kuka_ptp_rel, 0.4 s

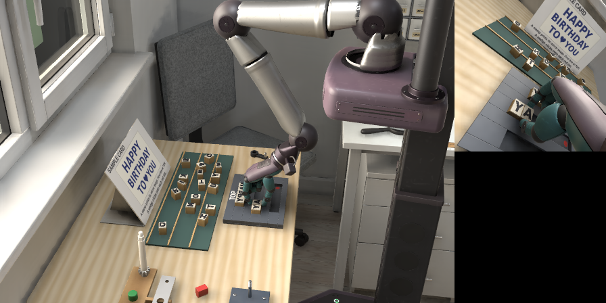R joints 3 97 5 119 -4 -72 -11, 316 48 26, 0 0 -100, 99 14 0, 11, tips 15 29 124, 15 65 125, 7 45 63, -10 43 56, -22 42 51. Torso joints 908. Base. Camera 11 1352 986, 25 -82 -51, -96 -29 0

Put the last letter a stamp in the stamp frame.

PTP_REL {A1 -0.04, A2 0.03, A3 0.05, A4 -0.09, A5 0.06, A6 0.05, A7 -0.02}
GRIP(13.7)
SET_thumb({thumb_x -1.2, thumb_y -15.6, thumb_z 3.7})
SET_index({index_x -2.5, index_y 16.2, index_z 3.7})
